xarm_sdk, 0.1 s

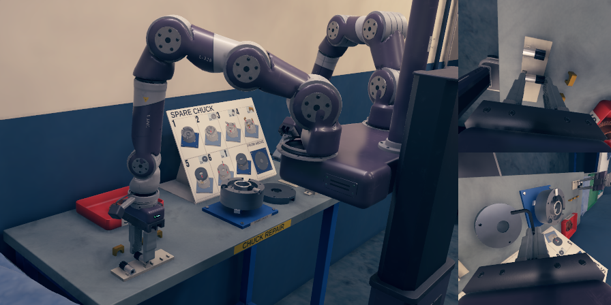R 389 -161 144, -2 70 -71, -1 71 71, 5. L 326 422 37, 0 0 -100, 100 2 0, 38. Base. Camera -486 1050 616, 64 -71 -30, -73 -68 7
right.set_servo_cartesian([388.6, -160.8, 143.9, 135.2, -0.1, -178.7])
right.set_gripper_position(41)
left.set_servo_cartesian([326.3, 422.0, 36.7, -179.9, -0.1, 91.4])
left.set_gripper_position(341)
base.move(0.0, 0.0, 0.0)

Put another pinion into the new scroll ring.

right.set_servo_cartesian([388.4, -160.8, 144.0, 135.1, -0.1, -178.7])
right.set_gripper_position(0)
left.set_servo_cartesian([327.3, 418.6, 47.6, -179.9, -0.1, 92.4])
left.set_gripper_position(288)
